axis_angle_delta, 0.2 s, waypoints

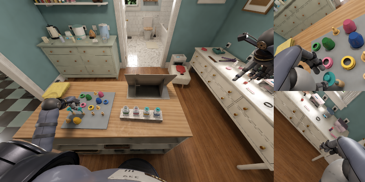R 604 -453 405, 0 0 -100, 43 -90 0, 96, tips 15 -12 123, 21 106 124, 4 106 125, -13 107 122, -28 104 102. L 396 521 131, 3 2 -100, -89 -46 -4, 21, tips 15 -28 125, 24 -65 125, 6 -65 125, -10 -40 66, -21 -39 59. Base. Camera 128 16 706, 66 14 -74, 20 -98 0

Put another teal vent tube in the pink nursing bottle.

right position: 0.0 0.0 0.0; thumb: 0.0 0.0 0.0
left position: 0.0 0.0 -0.8; rotation: -0.81 0.57 -0.10 0.4; gripper: 2.2; thumb: -0.1 0.0 0.0; index: 0.0 0.1 0.0; middle: 0.0 0.0 0.0; ring: 0.0 0.0 0.0; little: 0.0 0.0 -0.1
base: 0.0 0.0 0.0
